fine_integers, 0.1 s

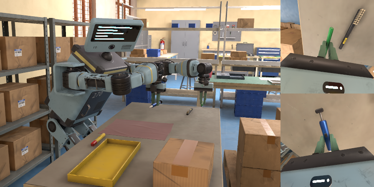R 477 29 65, 0 1 -100, 100 -2 0, 19. L 709 218 61, 0 0 -100, -98 -18 0, 10. Base. Camera 1160 -1495 449, -45 87 -19, 89 46 1
47669,2893,6454,-22397,-21980,-59,1851,70898,21840,6057,-24125,20103,-11,980,0,0,0

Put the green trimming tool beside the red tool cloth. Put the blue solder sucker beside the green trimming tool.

47766,2870,8854,-22407,-21970,-45,0,70900,21838,8457,-24126,20105,20,4,-15,-12,-1
